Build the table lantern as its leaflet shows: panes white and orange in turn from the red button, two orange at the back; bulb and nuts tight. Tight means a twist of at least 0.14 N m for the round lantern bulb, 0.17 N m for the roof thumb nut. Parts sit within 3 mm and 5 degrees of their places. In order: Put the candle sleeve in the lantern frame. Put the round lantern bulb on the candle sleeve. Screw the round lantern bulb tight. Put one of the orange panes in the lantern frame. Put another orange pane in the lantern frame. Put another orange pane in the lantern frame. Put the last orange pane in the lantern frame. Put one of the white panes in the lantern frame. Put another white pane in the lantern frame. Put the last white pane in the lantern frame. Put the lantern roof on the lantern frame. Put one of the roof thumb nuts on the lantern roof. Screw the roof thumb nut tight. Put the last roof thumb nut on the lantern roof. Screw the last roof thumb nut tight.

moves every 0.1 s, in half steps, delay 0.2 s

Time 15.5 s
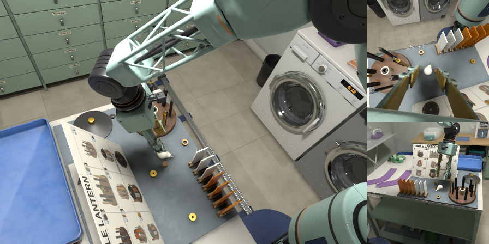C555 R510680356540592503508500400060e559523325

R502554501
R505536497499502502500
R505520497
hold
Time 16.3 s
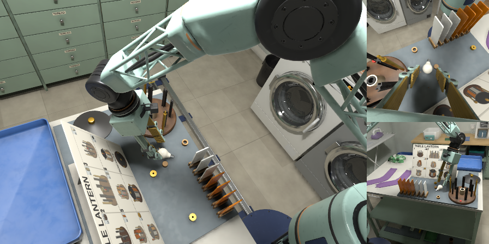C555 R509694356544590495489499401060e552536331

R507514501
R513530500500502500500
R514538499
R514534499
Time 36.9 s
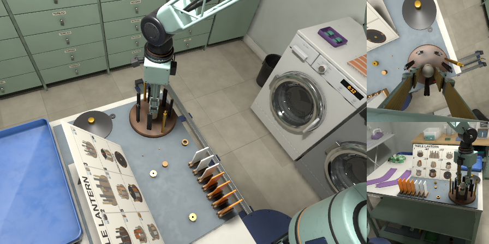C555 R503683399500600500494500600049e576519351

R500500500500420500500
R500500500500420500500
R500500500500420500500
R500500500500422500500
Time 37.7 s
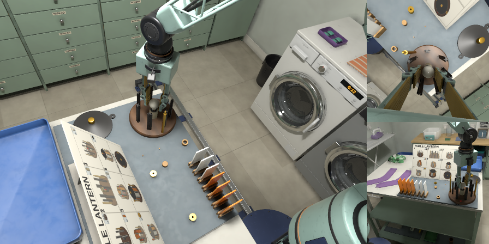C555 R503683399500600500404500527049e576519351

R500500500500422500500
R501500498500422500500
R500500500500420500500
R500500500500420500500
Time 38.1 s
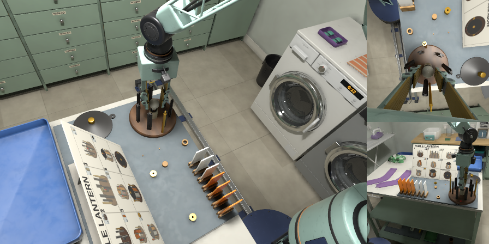C555 R503683399500600500406500466049e576519351

R500500500500422500500
R500500500500422500500
R502500501500420500500
R502500501500420500500
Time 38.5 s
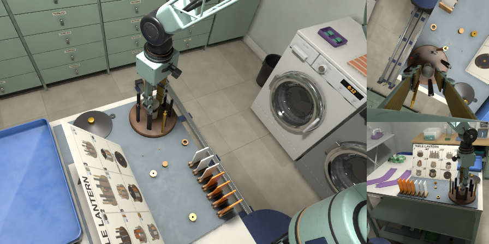C555 R503683399500600500443500418049e576519351

R500498500500420500500
R500500500500420500500
R500500500500422500500
R500500500500422500500
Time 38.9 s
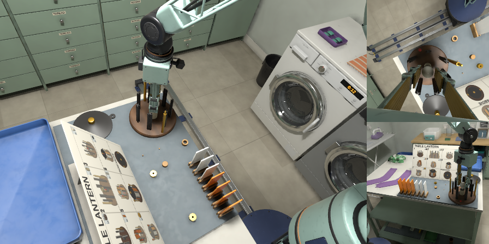C555 R503683399500600499502499400049e576519351

R498500499500420500500
R500500500500420500500
R500500500500422500500
R499500502500422500500
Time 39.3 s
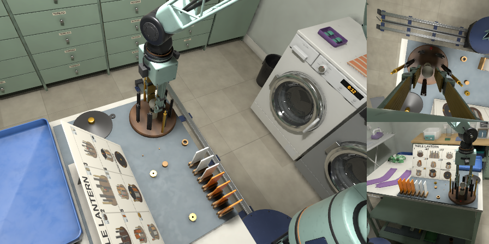C555 R503683399500600500559499420049e576519351

R499500502500420500500
R500500500500420500500
R501500498499422502500
R500500500499422502500
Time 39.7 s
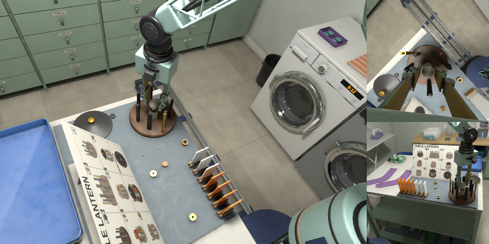C555 R503683399501600500595499469049e576519351

R500500500500420500500
R500500500500420500500
R500500500500420500500
R500500500500432500500
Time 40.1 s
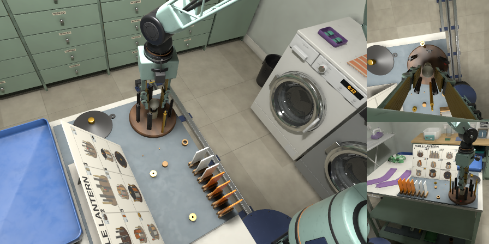C555 R503683399500600500595500530049e576519351

R498500499500462500500
hold
hold
R500500500500536500487
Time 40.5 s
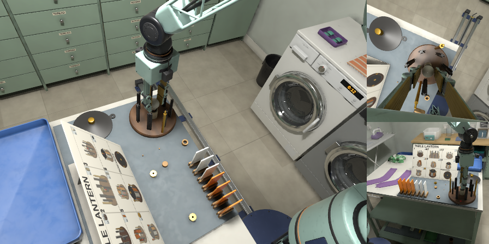C555 R503683399501600500571500571049e576519351

R500500500500570500500
R500502500500580500500
R502502501500580500500
R500500500500580500500
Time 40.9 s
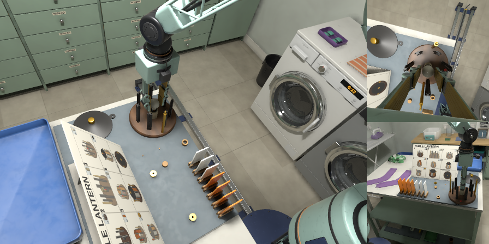C555 R503683399501600500587500550049e576519351

R500500500500580500500
R500500500500578500496
R502500501500578500500
R502500501500580500500
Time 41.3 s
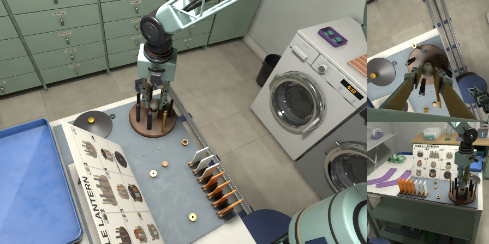C555 R503683399500600500599500490039e576519351

R502500501500580500500
R502500501500580500500
R500500500500580500500
R500500500500578500500
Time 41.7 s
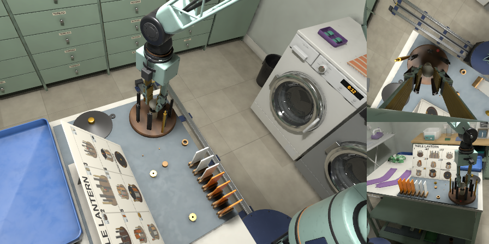C555 R503683399500600500575500434039e576519351

R501500498500578500500
R503500500500580500500
R503500500500580500500
R503500500498580499500
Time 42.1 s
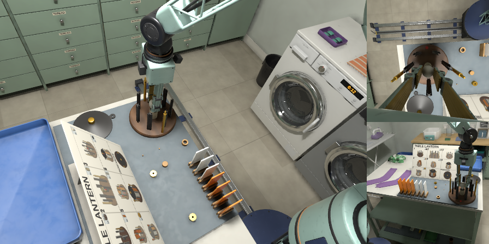C555 R503683399499600500523500403039e576519351

R503500500498580499500
R503500500500580500500
R503500500500580500500
R503500500498578499500
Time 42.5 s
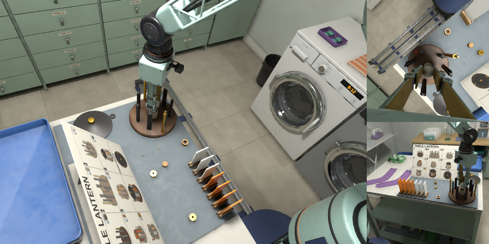C555 R503683400500600500462500407039e576519351

R503500500498578499500
R503500500500580500500
R503500500500580500500
R503500500500580500500
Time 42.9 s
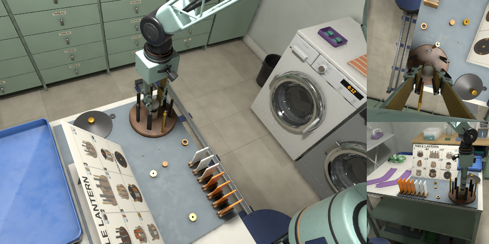C555 R503683400500600500416500446039e576519351

R501500498498580499500
R501502498498580499500
R501502498500578500500
R501502498500578500500
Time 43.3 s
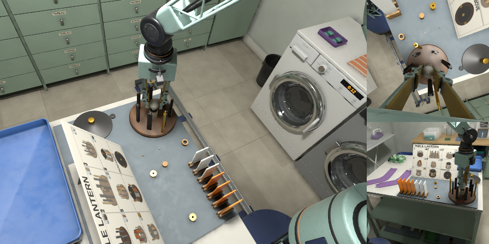C555 R503684400500600500400500506039e576519351

R500500500500580500500
R500500500500580500500
R500500500500580500500
R500500500499580502500
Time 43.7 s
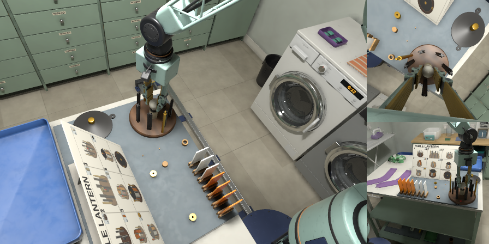C555 R503684399500600500422500562039e576519351

R500500500499578502500
R500500500500578500500
R500500500500580500500
R500500500500580500500
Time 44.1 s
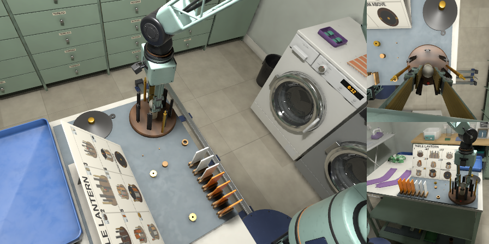C555 R503684399500600500473500596039e576519351

R500502500500570500500
R500500500500538500500
R500500500500510500500
hold
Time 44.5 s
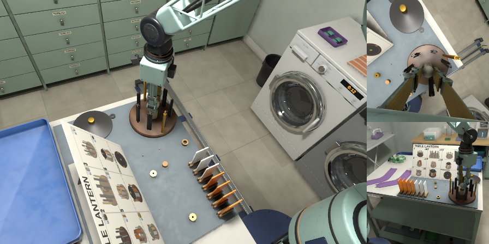C555 R503684399500600500531500595039e576519351

hold
R502500501500466500515
R500500500500432500510
R500500500500420500500
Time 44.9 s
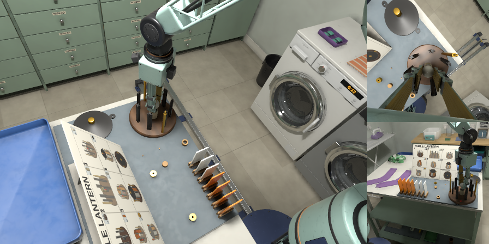C555 R503684399500600500535500594039e576519351

R500500500500418500500
R500500500500420500500
R500500500500420500500
R500500500500420500500
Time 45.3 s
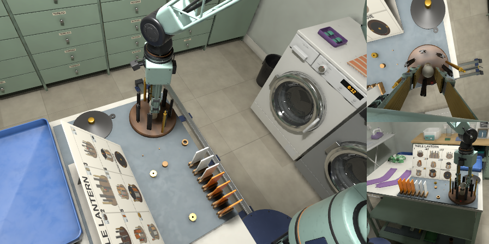C555 R503684399500600500479500598049e576519351

R500500500500422500500
R501500498500422500500
R501500498500420500500
R500500500500420500500
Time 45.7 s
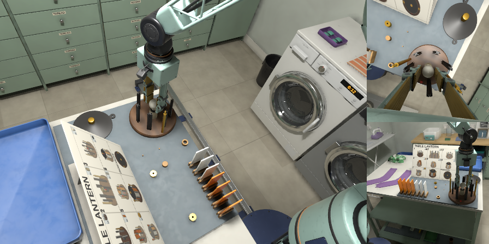C555 R503684399500600500426500567049e576519351

R500500500500422500500
R500500500500422500500
R500500500500420500500
R500500500500420500500
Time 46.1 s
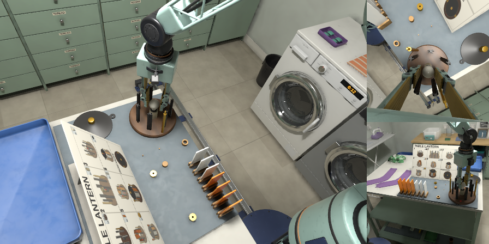C555 R503684399500600500401500512049e576519351

R500500500500420500500
R500500500500420500500
R500500500500422500500
R502500501500422500500
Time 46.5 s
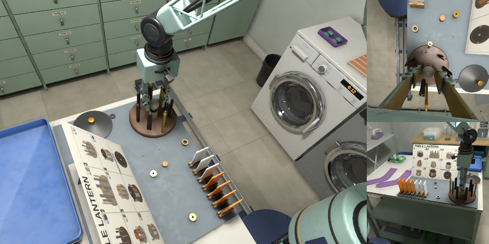C555 R503684399500600500412500452049e576519351

R502498501500420500500
R500500500500420500500
R500500500500420500500
R500500500500422500500
